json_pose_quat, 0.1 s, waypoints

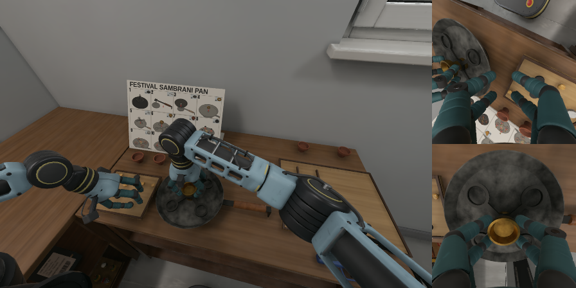R 393 162 98, -1 0 -100, 9 -100 0, 34, tips 19 -25 131, 19 25 131, -19 26 131, -19 -26 131. L 324 314 106, 26 -38 -89, -31 84 -45, 23, tips 19 19 131, 19 -20 131, -19 -19 131, -19 20 131. Base. Head 12 45. Camera 132 20 583, 69 15 -71, 21 -98 0
{"right": {"position": [0.393, 0.162, 0.098], "rotation": [0.000, 0.999, 0.047, -0.004], "gripper": 0.034, "thumb": [0.019, -0.025, 0.131], "index": [0.019, 0.025, 0.131], "middle": [-0.019, 0.026, 0.131], "ring": [-0.019, -0.026, 0.131]}, "left": {"position": [0.324, 0.314, 0.106], "rotation": [0.096, -0.184, 0.954, -0.216], "gripper": 0.023, "thumb": [0.019, 0.019, 0.131], "index": [0.019, -0.020, 0.131], "middle": [-0.019, -0.019, 0.131], "ring": [-0.019, 0.020, 0.131]}, "base": [0.000, 0.000, 0.000], "head": [0.210, 0.784]}

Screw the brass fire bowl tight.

{"right": {"rotation": [0.004, 0.998, 0.055, -0.003], "gripper": 0.055, "thumb": [0.018, -0.036, 0.131], "index": [0.019, 0.036, 0.131], "middle": [-0.019, 0.034, 0.131], "ring": [-0.019, -0.035, 0.131]}, "left": {"rotation": [0.091, -0.183, 0.955, -0.216], "middle": [-0.019, -0.020, 0.131]}, "head": [0.217, 0.784]}
